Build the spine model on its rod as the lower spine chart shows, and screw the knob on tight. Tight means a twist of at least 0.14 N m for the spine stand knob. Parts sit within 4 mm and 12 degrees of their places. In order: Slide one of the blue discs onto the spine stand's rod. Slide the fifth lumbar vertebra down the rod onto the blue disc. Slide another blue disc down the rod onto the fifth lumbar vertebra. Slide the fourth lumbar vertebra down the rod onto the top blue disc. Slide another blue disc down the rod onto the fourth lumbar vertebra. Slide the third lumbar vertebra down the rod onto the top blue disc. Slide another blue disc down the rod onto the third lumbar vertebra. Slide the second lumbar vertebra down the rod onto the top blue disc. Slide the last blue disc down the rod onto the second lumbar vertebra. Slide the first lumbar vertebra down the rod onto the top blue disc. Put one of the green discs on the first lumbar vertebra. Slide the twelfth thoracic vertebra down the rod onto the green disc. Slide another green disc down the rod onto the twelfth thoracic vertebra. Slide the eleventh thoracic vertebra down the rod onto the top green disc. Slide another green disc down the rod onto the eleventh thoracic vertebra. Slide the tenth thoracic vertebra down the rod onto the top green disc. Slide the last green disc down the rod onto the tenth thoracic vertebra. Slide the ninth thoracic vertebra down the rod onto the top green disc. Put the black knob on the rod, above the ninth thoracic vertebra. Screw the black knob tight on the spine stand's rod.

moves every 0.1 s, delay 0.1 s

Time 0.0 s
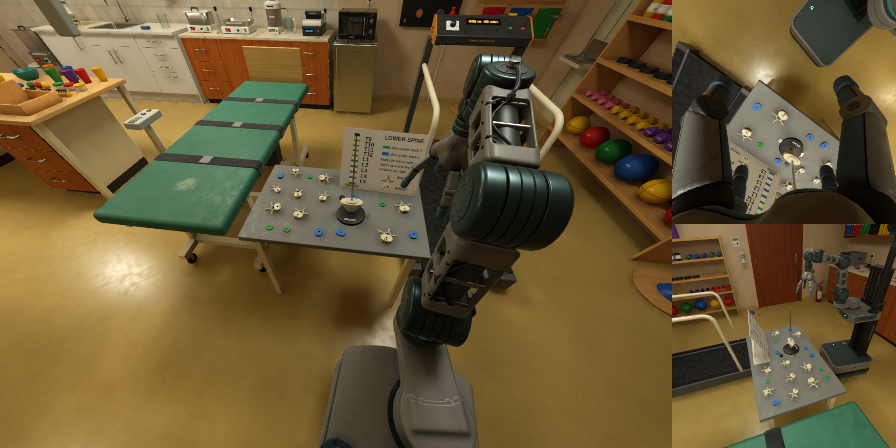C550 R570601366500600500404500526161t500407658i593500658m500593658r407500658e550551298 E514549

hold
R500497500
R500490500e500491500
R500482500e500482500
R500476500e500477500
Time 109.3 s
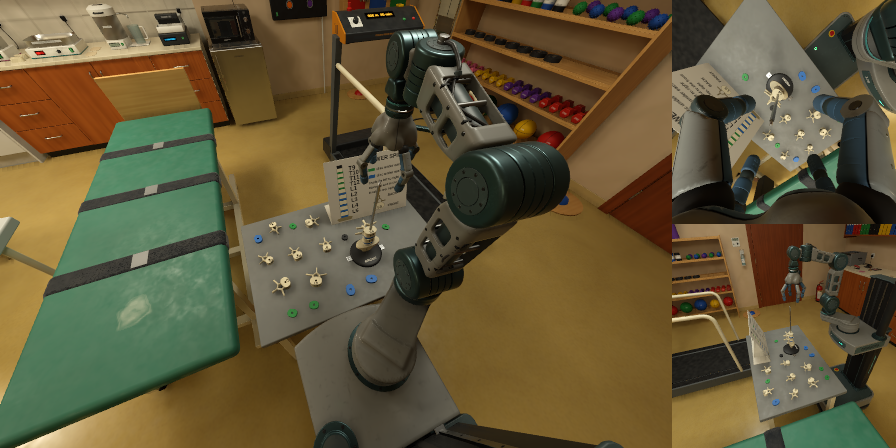C552 R534597366500600501409500458100t500441658i560500658m500560658r438500658e552550299 E478552

R506517456499495500500t500511500i488500500m500488500r511500500
R505532463499495500500t500512500i488500500m500488500r512500500
R503541472499496500500t500511500i488500500m500488500r512500500
R501547482499496500500t500506499i494500499m500494499r511500499e516505483
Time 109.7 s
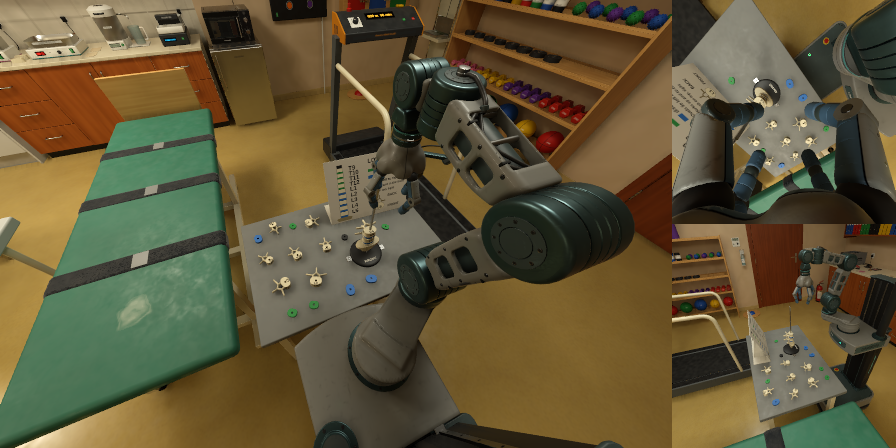C552 R535609351500600500412500452072t500455658i546500658m500546658r452500658e560553284 E478552

R500549488500495500500t500504499i495500499m500494499r506500499e513502491
R499550492500495500500t500503499i497500499r503500499
R499550495500495500500t500506499i491500498m500491498r507500498
R500551497500496500500t500502500i497500500m500497500r504500500e502495508
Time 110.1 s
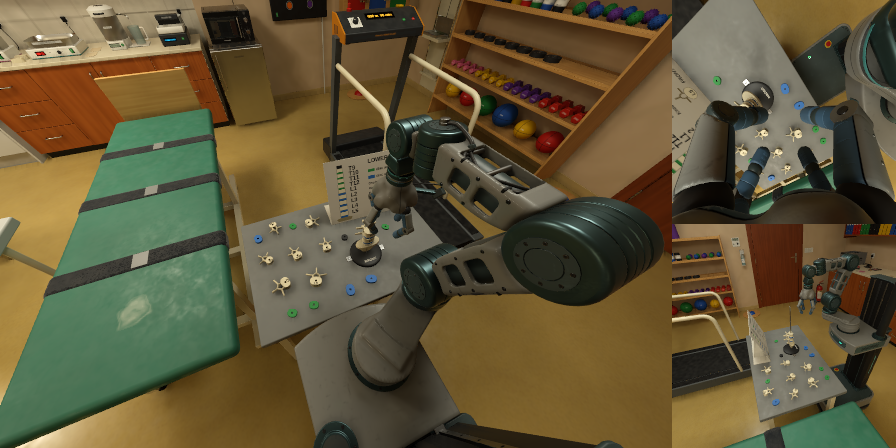C552 R535633347501600500416500446057t500462657i538500656m500538656r460500657e563554282 E478552

R501552498500496501500t500505499i491500498m500491498r510500498e502491515
R501552498500496501500t500497501i503500501m500503501r498500501e499490521
R501550498501495501500m500504501e495491525
R501550499501495500500e490494529
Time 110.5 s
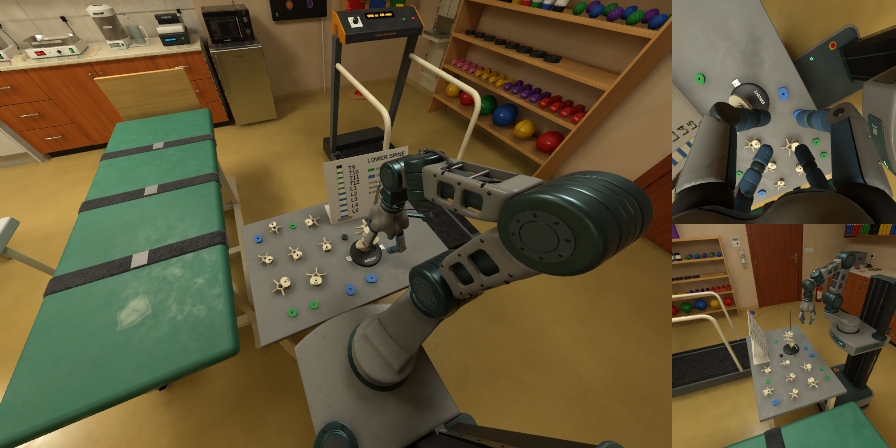C552 R536654346501600499420500440060t500460658i539500657m500539657r461500657e562550291 E478552

R501550500501496501500e486500533
R500551501501496501500e484506535
R500551500501496501500
R499552499501496500500
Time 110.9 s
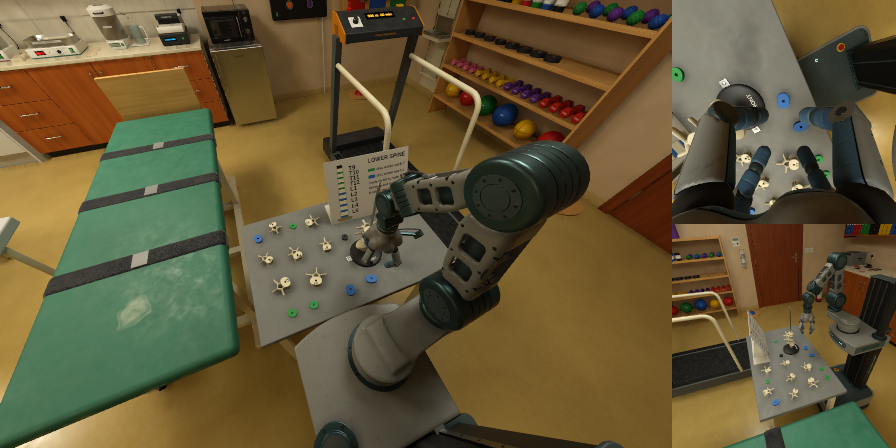C552 R536673347500600499423500436062t500460658i540500657m500540657r460500657e555551307 E478552

R498552500501496500500
R499551500501496500500
R500549500501497501500
R500542500
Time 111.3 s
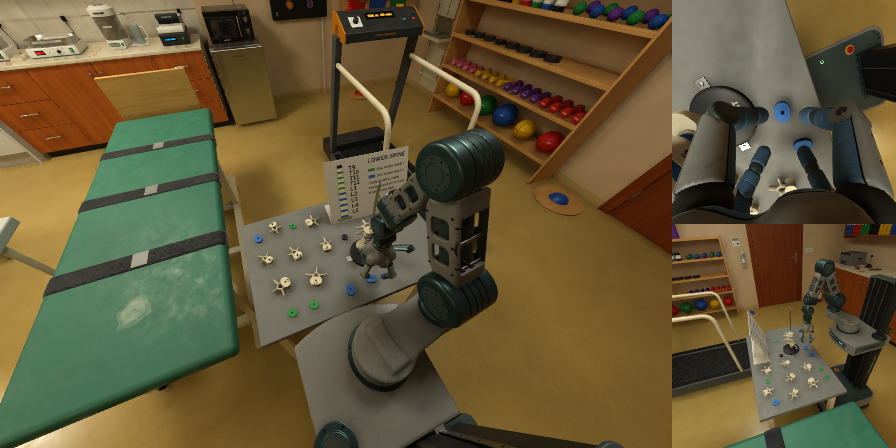C552 R536694346501600500427500431062t500459658i540500657m500540657r460500657e545560327 E478552

R500534500
R500522501
R499513501
R499505501500500500500
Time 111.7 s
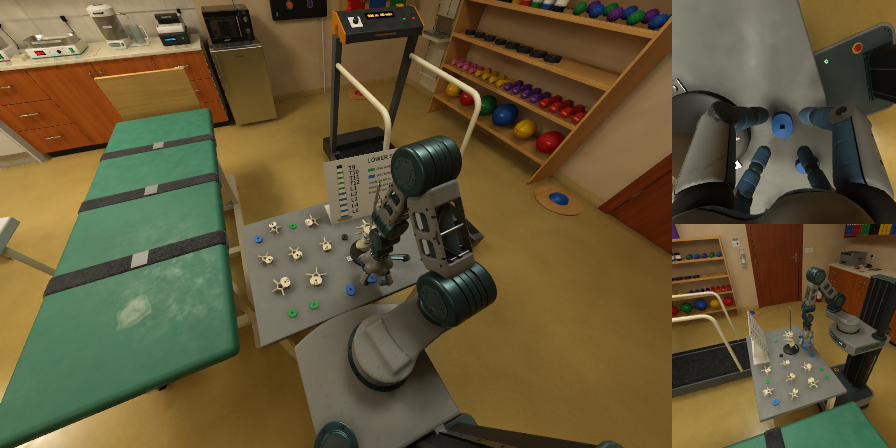C552 R536705346500600500427500431062t500459658i540500657m500540657r460500657e540568337 E478552

hold
hold
R500500500
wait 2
R500501500
R499503500500499500500e500504499
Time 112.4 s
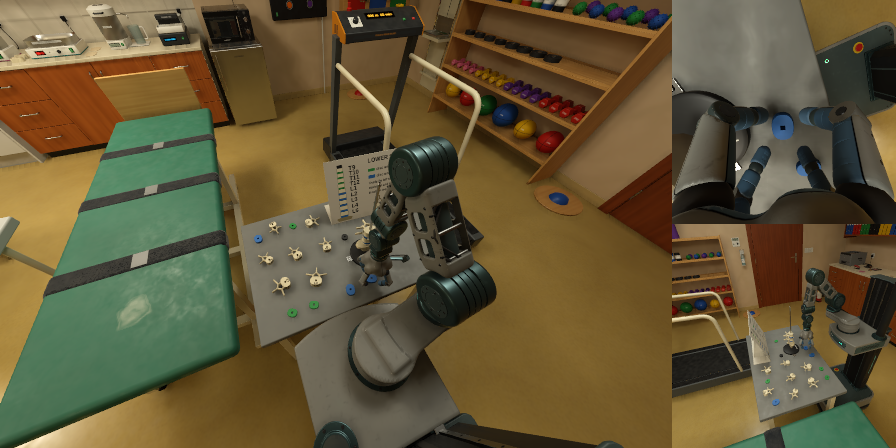C552 R536705346500600500427500431062t500459658i540500657m500540657r460500657e540569337 E478552

R499507501500498500500
R499510501500498500500
R500511501500498500500
R500510501500498500500
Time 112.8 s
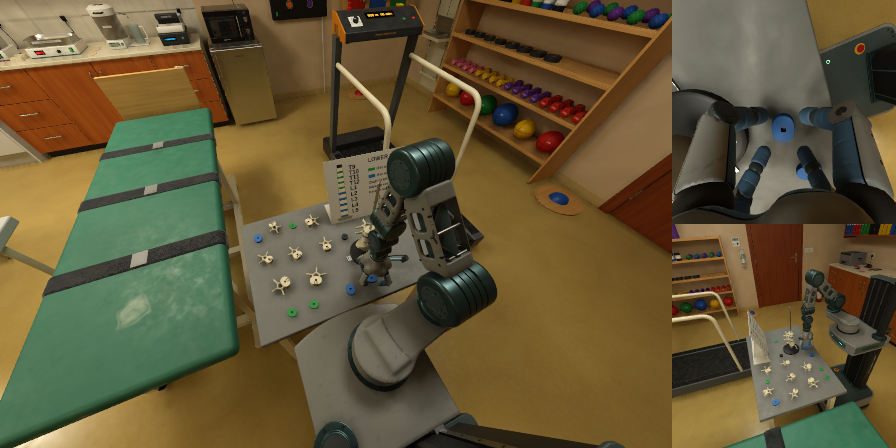C552 R535708347500600500429500430062t500459658i540500657m500540657r460500657e539572339 E478552

R500507500500498500500e501507501
R500504500
hold
hold
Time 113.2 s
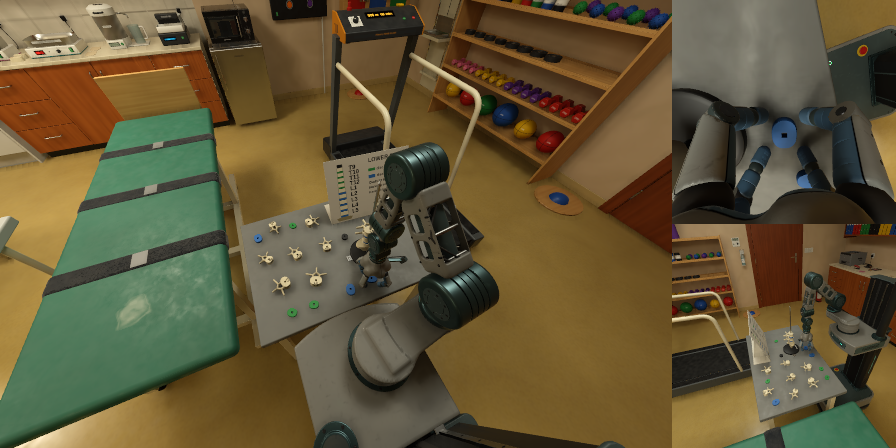C552 R535710347500600500431500428062t500460658i540500657m500540657r460500657e539573340 E478552

Rt500505500i496500500m500495500r505500500
hold
Rt500505500i496500500
Rt500505500i496500500m500495500r505500500
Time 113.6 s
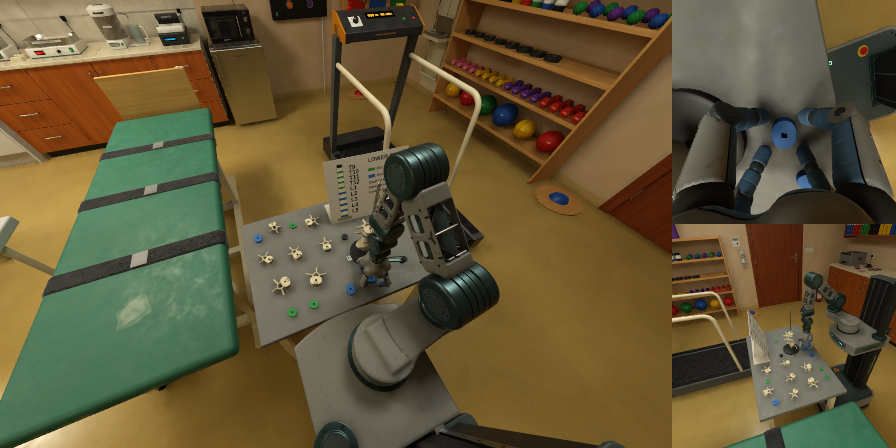C552 R535710347500600500431500428055t500463658i537500657m500537657r463500657e539573339 E478552

Rt500505500i496500500r505500500
Rt500505500i496500500m500496500
Rt500505500i496500500m500496500r505500500
Rt500505500i496500500m500496500r505500500
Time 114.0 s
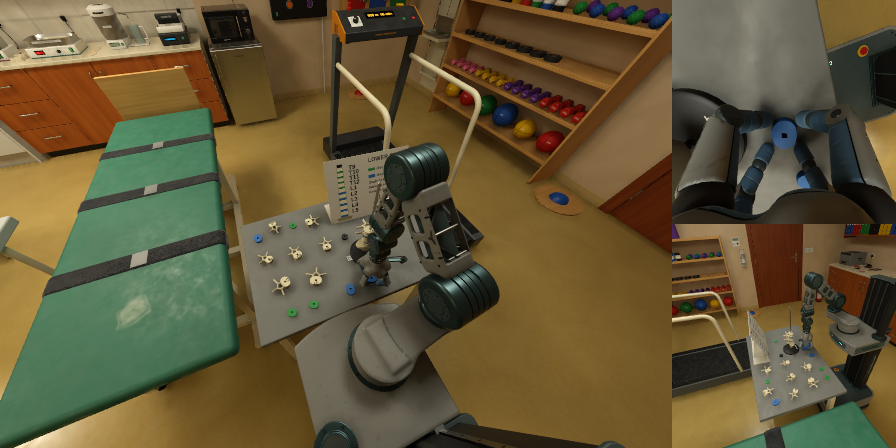C552 R535710347500600500431500428046t500468658i533500657m500533657r468500657e539573339 E478552

Rt500505500i496500500m500496500
Rt500505500i496500500m500496500r505500500
Rt500501500i496500500m500501500r505500500
Rt500502499i498500499m500498499r502500499
Rt500506498i492500497m500491497r507500497
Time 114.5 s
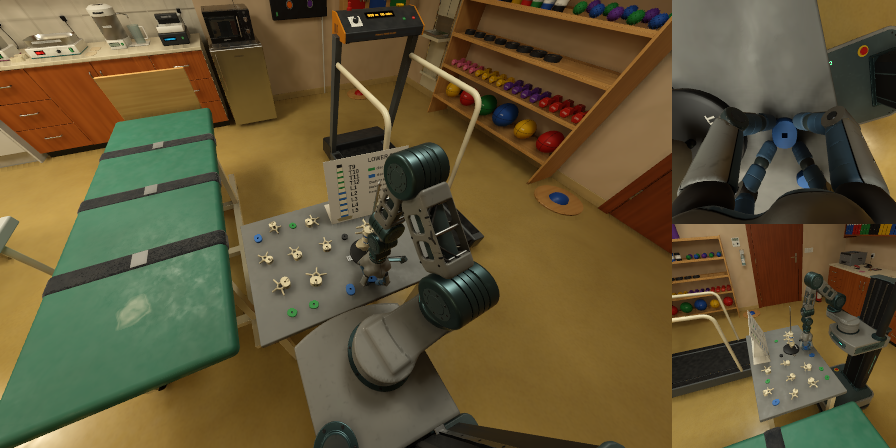C552 R535710347500600500431500428039t500472658i529500657m500530657r473500658e539573339 E478552

Rt500510496i487500494m500485494r513500494
R500499499t500511496i485500494m500484494r515500494
R500494499t500510496
R500485500r514500494
R500475500
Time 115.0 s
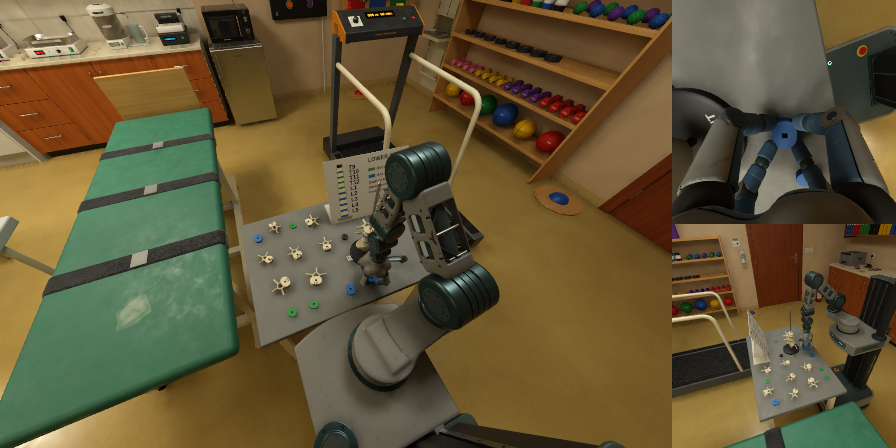C552 R535707347500600500431500428036t500474657i528500657m500528657r474500657e540571337 E478552

R500465500500499500500
R500455501500498500500
R500449501500497500500
R500448501500496500500
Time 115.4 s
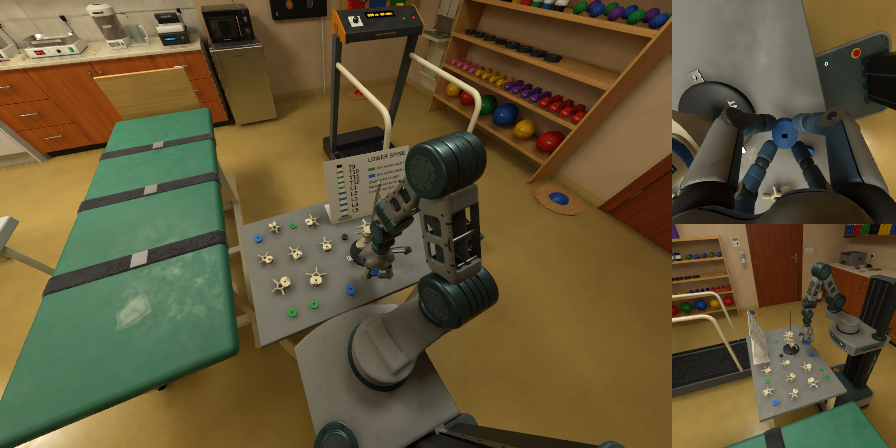C552 R535690347500600501432500426036t500474657i528500657m500528657r474500657e547557323 E478552

R500449501499496500500
R500448501499496500500
R500447501499496500500
R500447500499496499500
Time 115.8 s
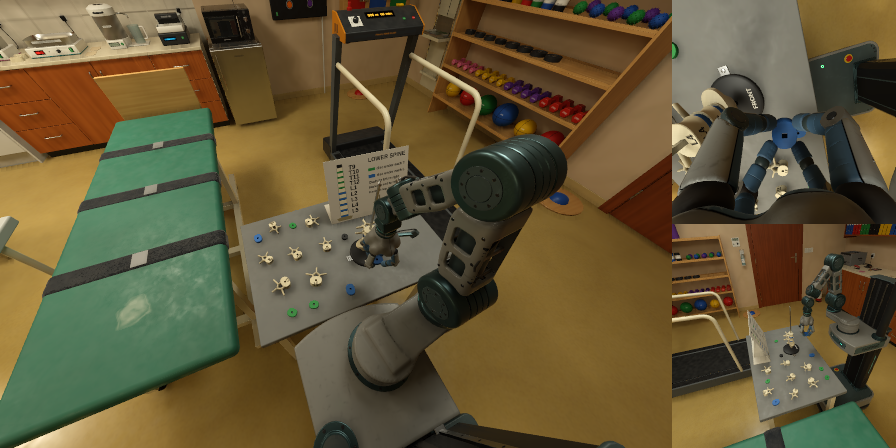C552 R535665347500600501437500422036t500474657i528500657m500528657r474500657e557550303 E478552

R501447499499496499500e516493465
R501447499499496500500e514494470
R500448500499496500500e511495476
R500449500499496500500e511498481
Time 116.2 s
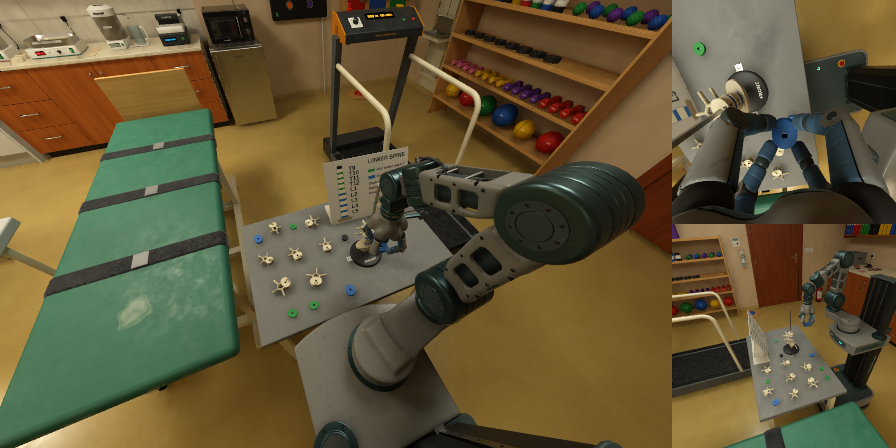C552 R536647347500600500441500419036t500474657i528500657m500528657r474500657e564550289 E478552

R498448501500496500500
R499447501499496499500
R499447504499496499500
R499448508499496500500
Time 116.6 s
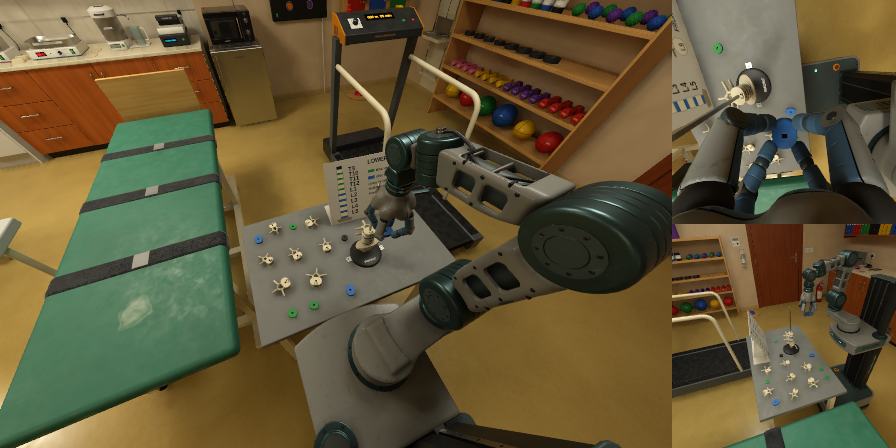C552 R536626348500600501446501416036t500474657i528500657m500528657r474500657e567550283 E478552

R499448510499496500500
R498449513499496500500
R496452520500496500500
R496457528500496500500e487498532
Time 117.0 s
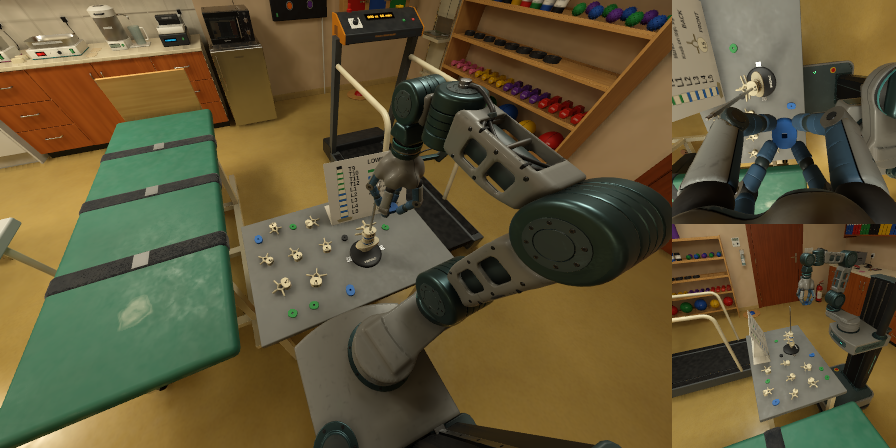C552 R535604353500600501451500413036t500474657i528500657m500528657r474500657e564550287 E478552

R494467537499496500500
R494479545499496499500
R494497547500496499500
R496519541
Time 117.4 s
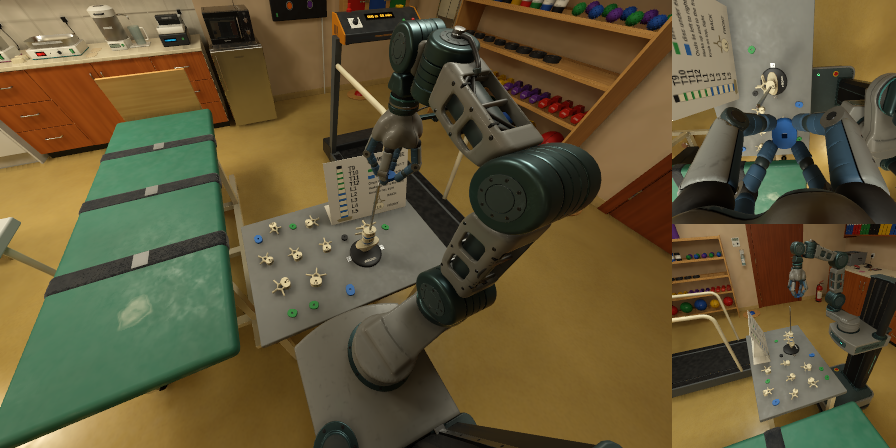C552 R533595370500600499456499410036t500474657i528500657m500528657r474500657e557550305 E478552

R499531527
R500532515
R500526506
R500516502
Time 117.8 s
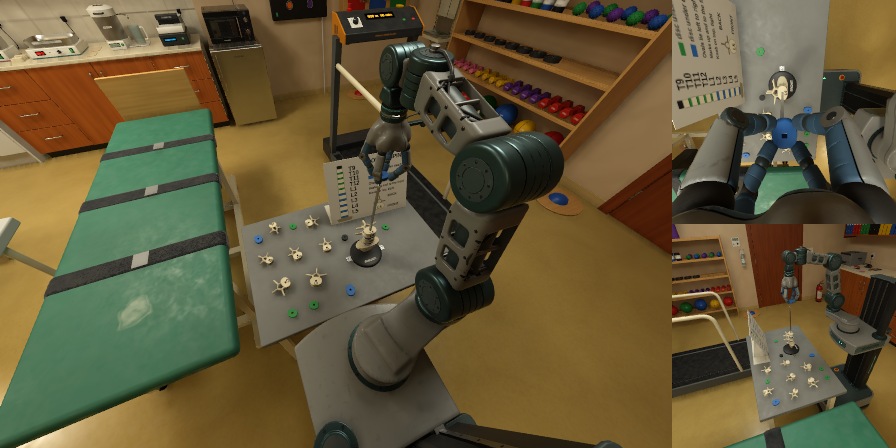C552 R533607377500600499457500410036t500474657i528500657m500528657r474500657e556551310 E478552

R500508501
hold
hold
hold
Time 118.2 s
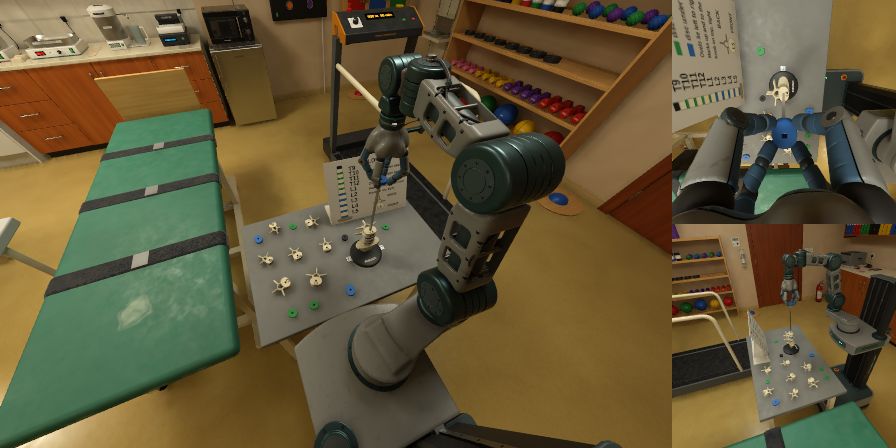C552 R533609378500600500456500410036t500474657i528500657m500528657r474500657e556551310 E478552

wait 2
R500501500
R500502501
R500502501
R500502500
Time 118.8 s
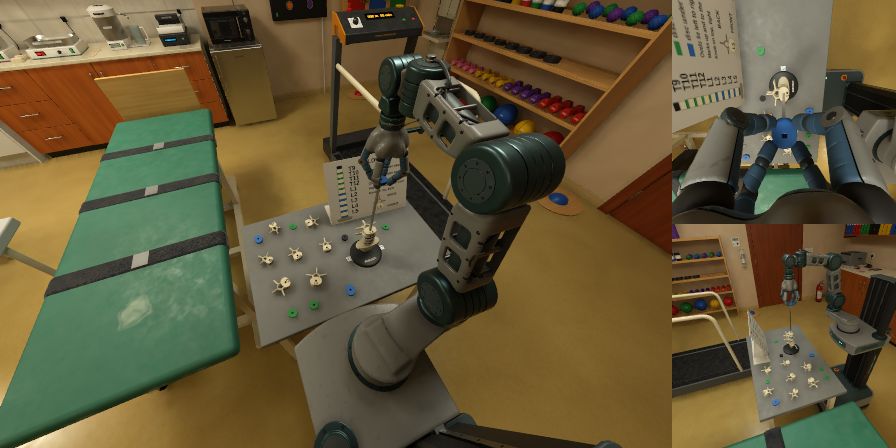C552 R533609378500600500456500410036t500474657i528500657m500528657r474500657e556551310 E478552

R500502500
R500502500
R500503500
R499503500
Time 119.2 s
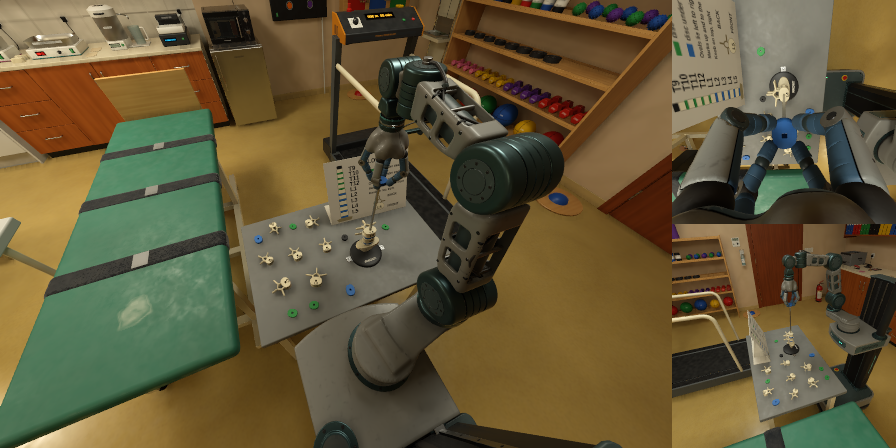C552 R533610378500600500457500410036t500474657i528500657m500528657r474500657e555551310 E478552

R500502500
R500502500
hold
hold
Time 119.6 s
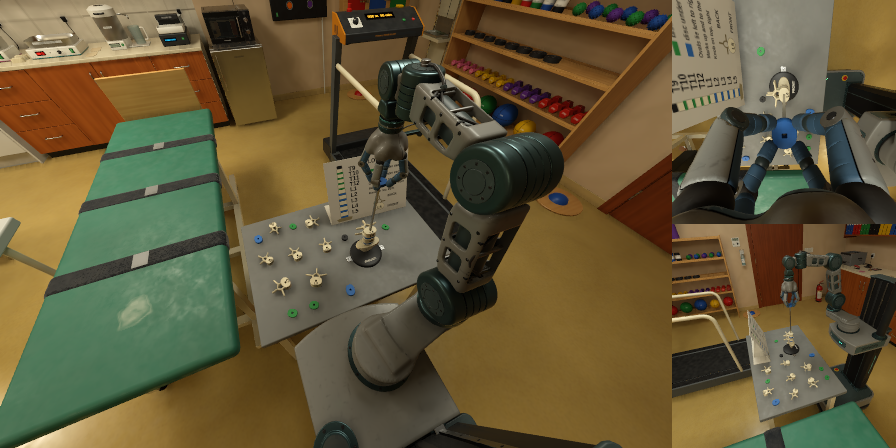C552 R533611378500600500456500410036t500474657i528500657m500528657r474500657e555551310 E478552

hold
R500502500
R500503500
R500504500
R500503500
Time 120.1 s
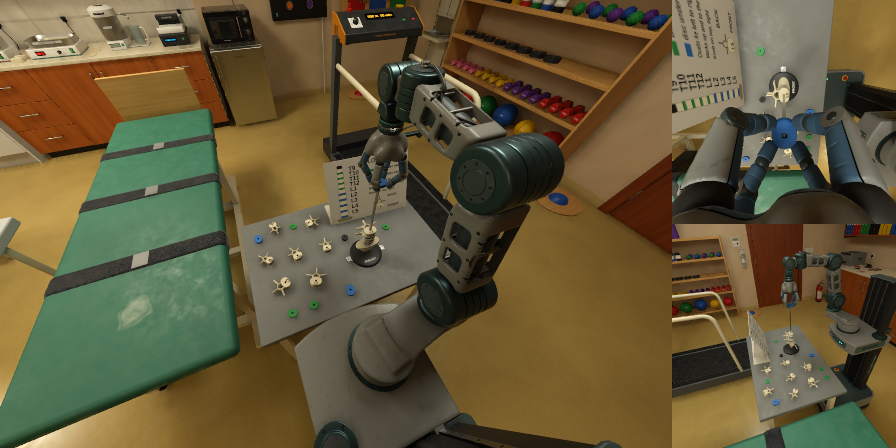C552 R533612378500600500456500410036t500474657i528500657m500528657r474500657e556551310 E478552

R500503500
R500504500
R500504500
R499504500
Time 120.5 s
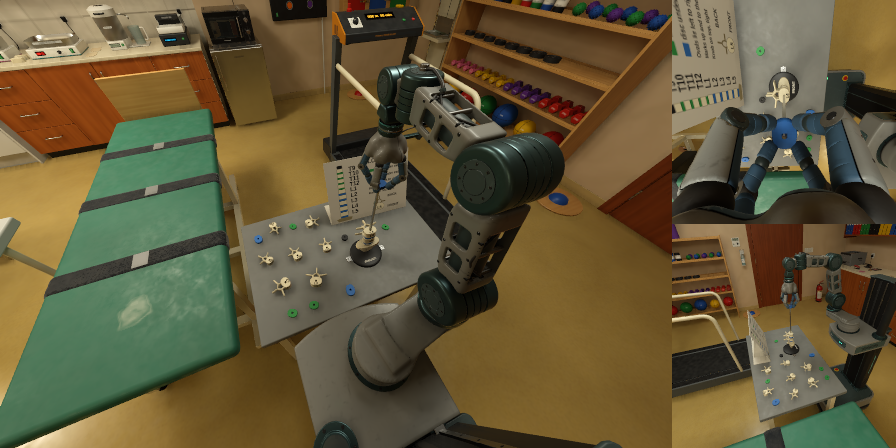C552 R533614378500600500456500410036t500474657i528500657m500528657r474500657e556551310 E478552

R499503500
R500503500
R500503499
R500504499
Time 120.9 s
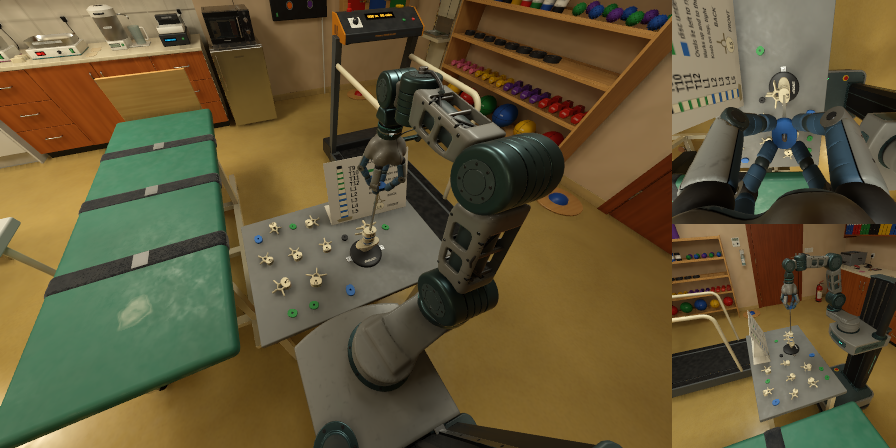C552 R533615378500600500456500410036t500474657i528500657m500528657r474500657e556551310 E478552

R500504500
R500504500
hold
hold
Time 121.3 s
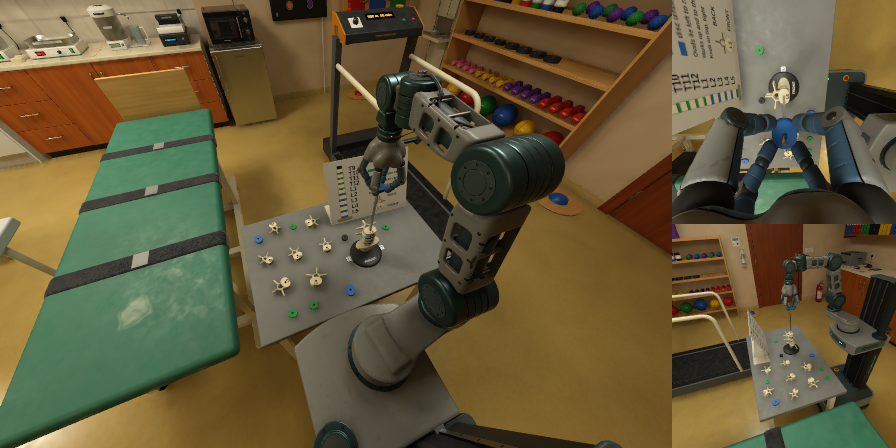C552 R533617378500600500456500410036t500474657i528500657m500528657r474500657e556551310 E478552

hold
R500502500
R501505500
R501509500
R500513500
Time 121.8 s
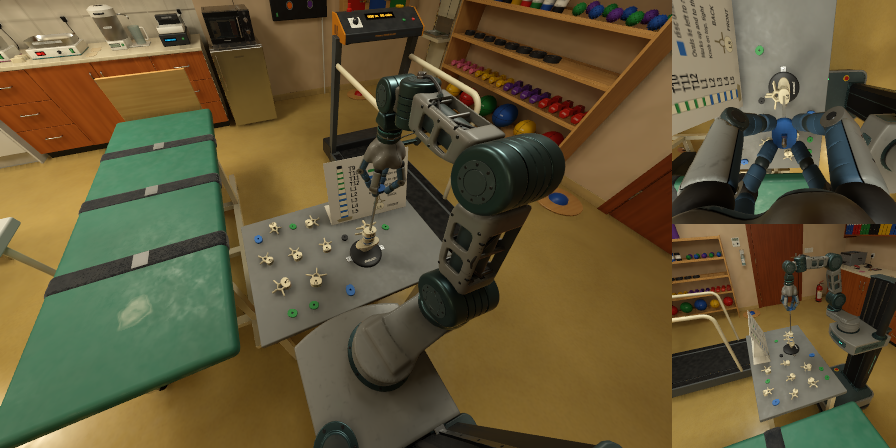C552 R533618378500600500457500410036t500474657i528500657m500528657r474500657e556552310 E478552

R500516500
R500518500
R500519500
R499518499
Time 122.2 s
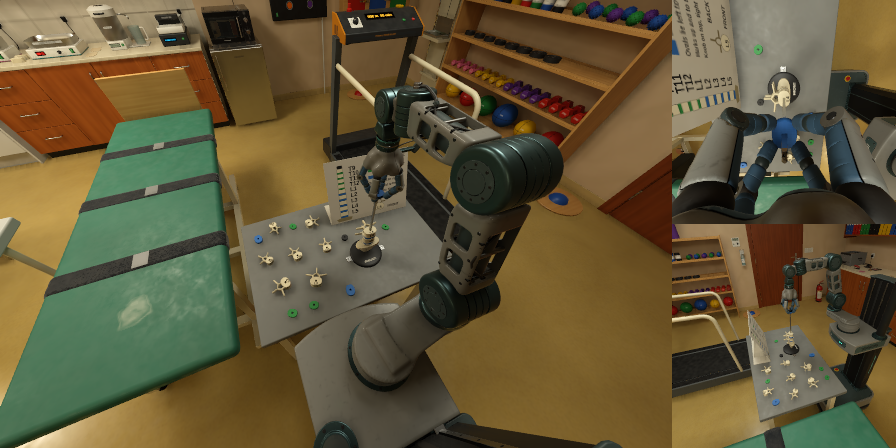C552 R533625378500600500456500410036t500474657i528500657m500528657r474500657e556552311 E478552

R499516499
R499513500
R500509500
R500505500
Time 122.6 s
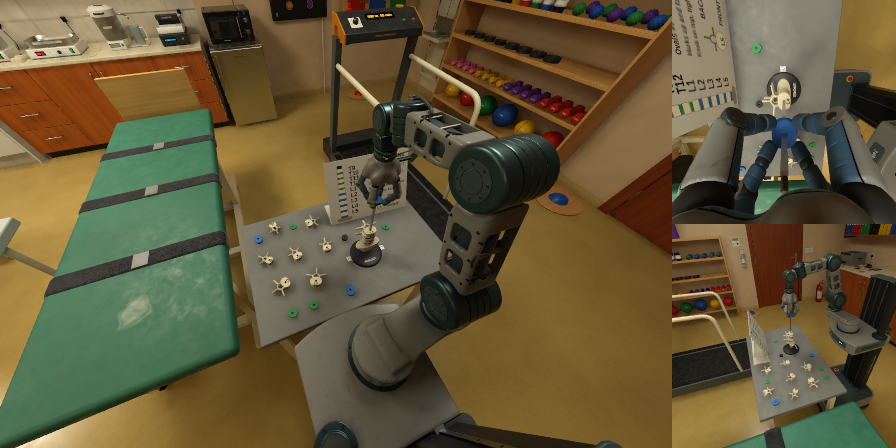C552 R533632378500600500456500410036t500474657i528500657m500528657r474500657e555552311 E478552

hold
hold
R500500500
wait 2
Rt500505498i495500498m501489496r505500498
Rt500488505i511500504m501507504r490500504
Rt500462507i556500504m500536507r444500504
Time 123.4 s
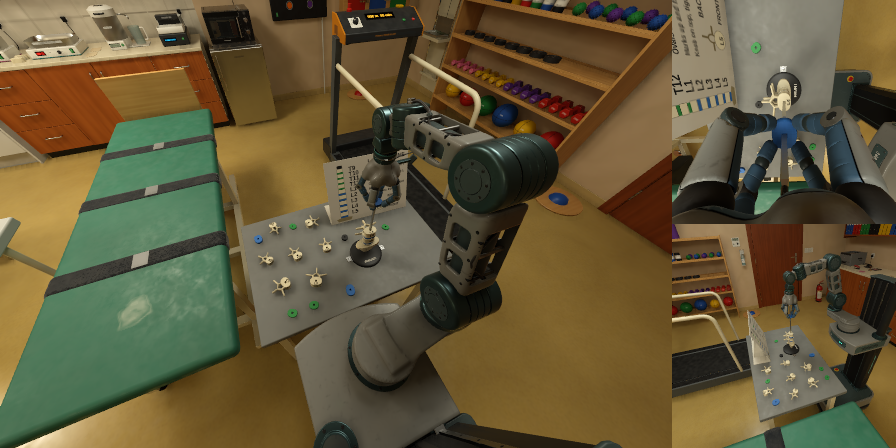C552 R533632378500600500456500410036t500473657i528500657m500528657r473500657e555552311 E478552

Rt500448503i583500490m500555503r415500490
Rt500449496i579500479m500556497r418500479
Rt500469494i543500482
Rt500483496i517500490m500519495r478500485
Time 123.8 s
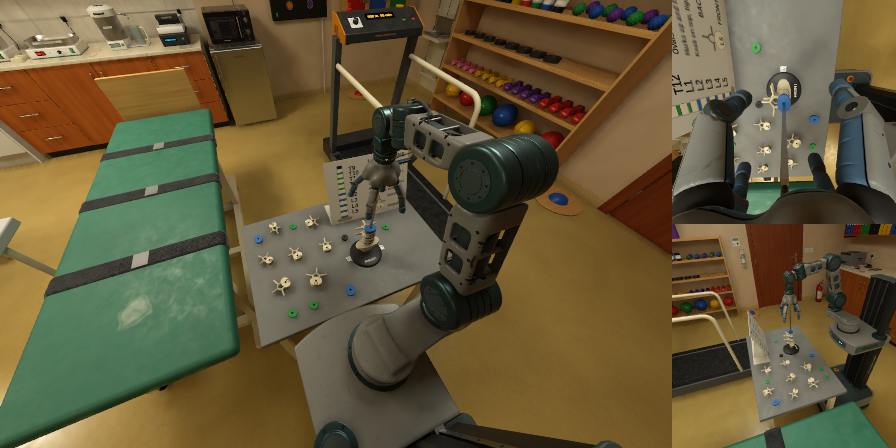C552 R533632378500600500456500410146t500417661i608500650m500582661r391500650e556552311 E478552

Rt500493498i510500492r491500493
Ri509500493r495500495
R500497500t500512499m500489499r497500497
R500492500
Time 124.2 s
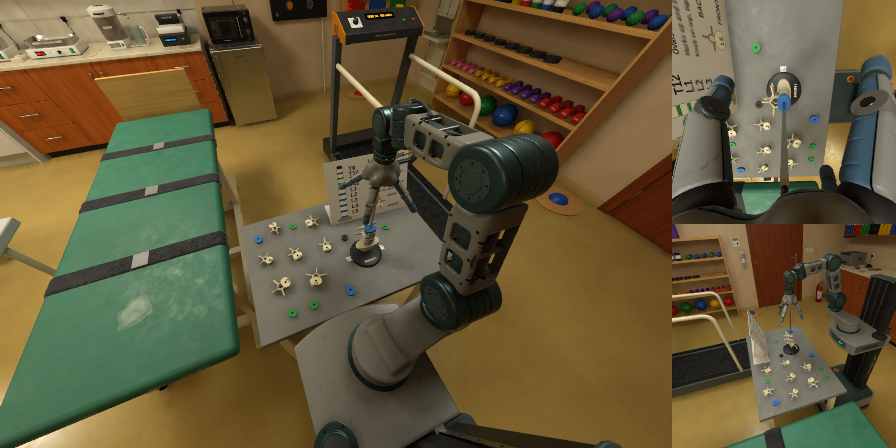C552 R533632378500600500456500410161t500407658i622500640m500593658r377500639e556552311 E478552

R500482499t500510499m500490499
R500472498t500511499m500490499
R499461498t500512500m500488500
R498453498500502500500t500513500m500488500
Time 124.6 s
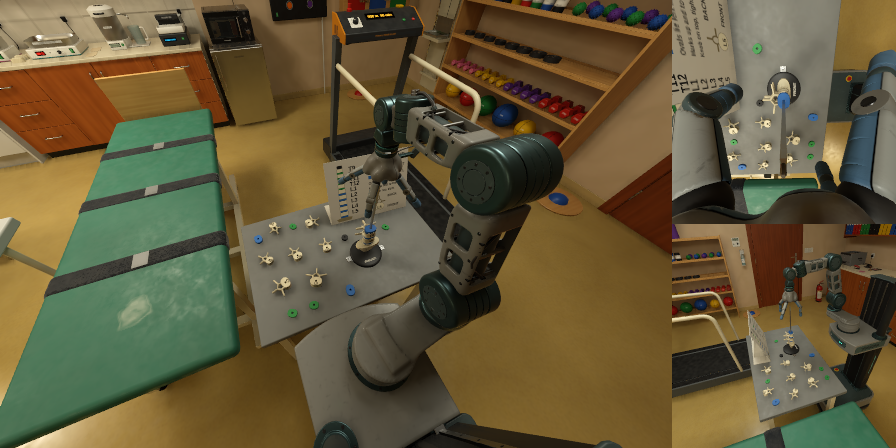C552 R533623377500600500456500410136t500424657i624500638m500578657r376500638e556551309 E478552

R494449496500505500500t500513500m500488500
R490448494499509500500t500513500m500488500
R481457488499511500500t500513500m500488500
R469472480499512500500t500512500m500488500
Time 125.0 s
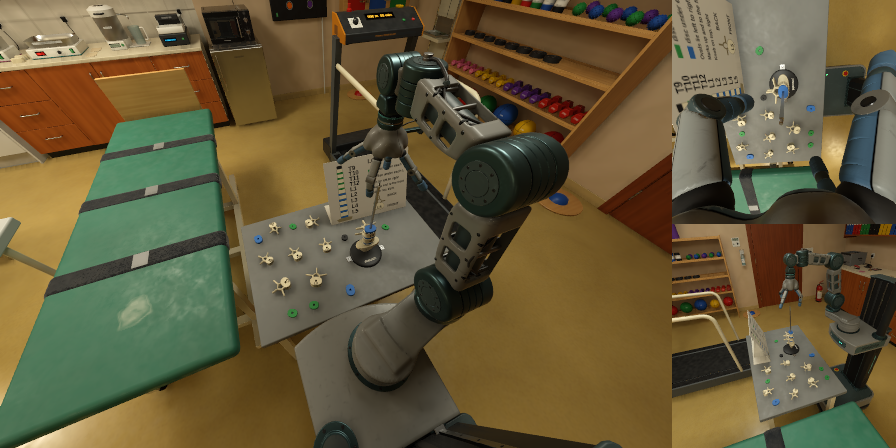C552 R529602375500600501448500414105t500440657i624500638m500564657r376500638e554550309 E478552

R461489474499513500500t500512500m500488500
R457504473499513500500t500505500m500488500
R458516474499513500500t500505500m500495500
R460524475500513500500m500495500
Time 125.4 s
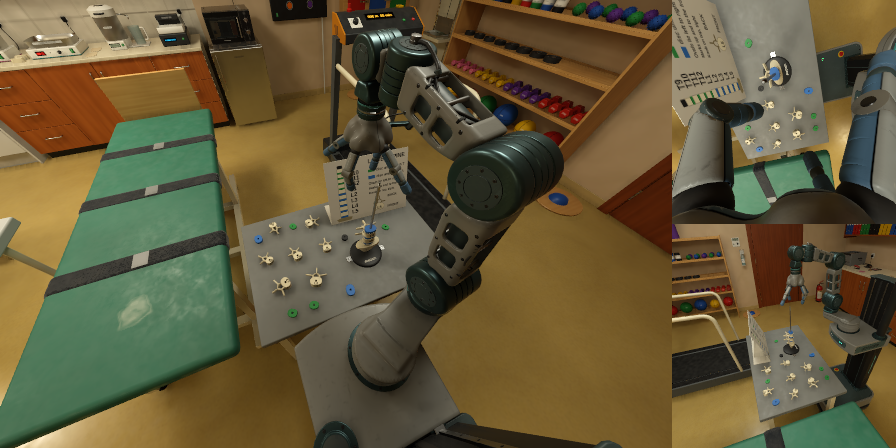C552 R513599365500600500433500425080t500452657i624500638m500550658r376500638e552549306 E478552

R463530476500513500500
R466534477500512500500t500505499i498500502m500491498r503500503
R469538479500512500500t500502500i499500500m500497500r500500501
R473543482499513501500t500499500m500499500r499500500
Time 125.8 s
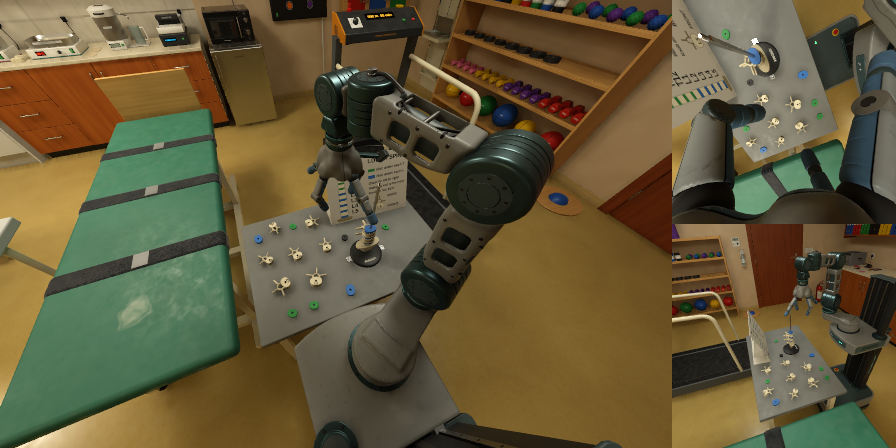C552 R498613356501600501421501439070t500456657i623500639m500545657r377500639e550549307 E478552

R476546484499513501500i501500499
R478547485500512501500
R481548486500512501500
R484550488500513501500e482506506
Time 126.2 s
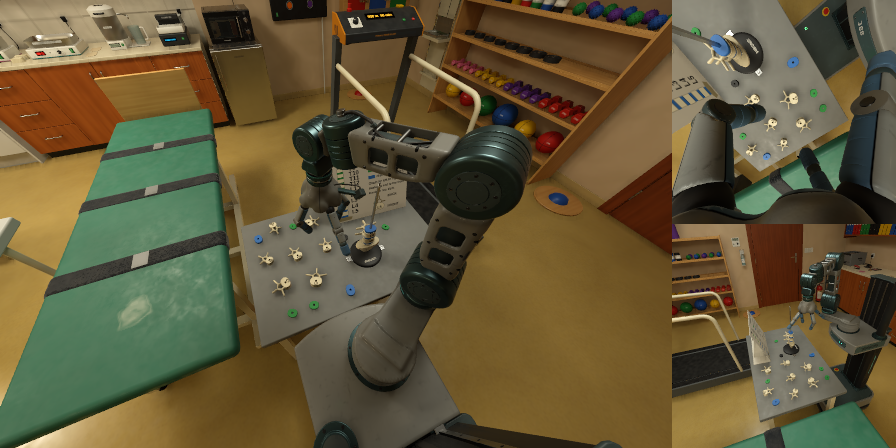C552 R488632349501600501411501455072t500454657i624500638m500545657r376500638e545550310 E478552

R488552491499513501500
R491553493500513501500
R491553495500513501500
R491554495500513501500
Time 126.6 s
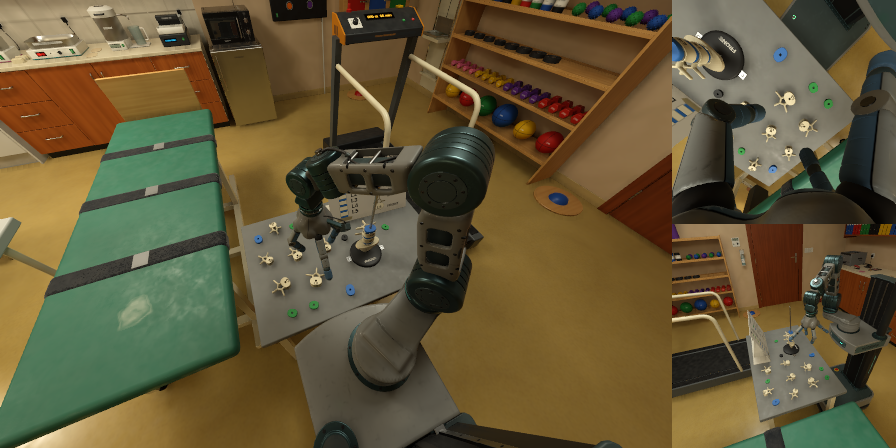C552 R483653346501600500404501472072t500454657i624500638m500545657r376500638e535553314 E478552

R493554494500512501500
R495554495500512501500
R496554497500512502500e472522513
R498554497499510502500e473525514
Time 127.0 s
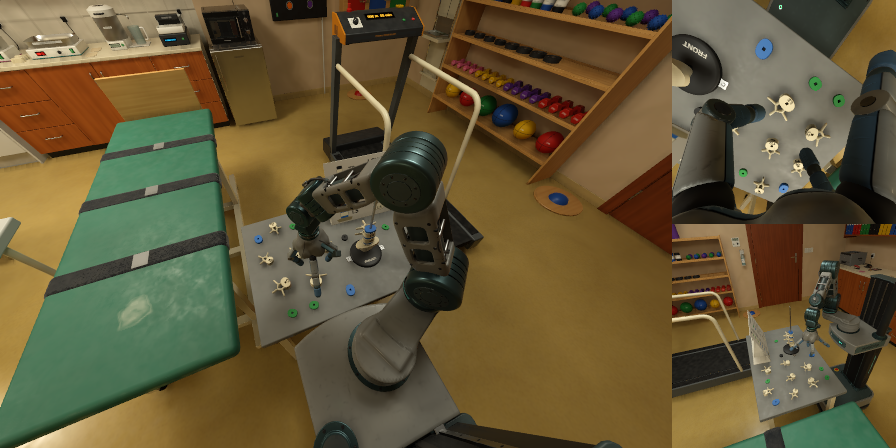C552 R481676344501600500401501490072t500454657i624500638m500545657r376500638e523560320 E478552

R500550497499507501500e474525514
R500542498
R500530499
R501517499
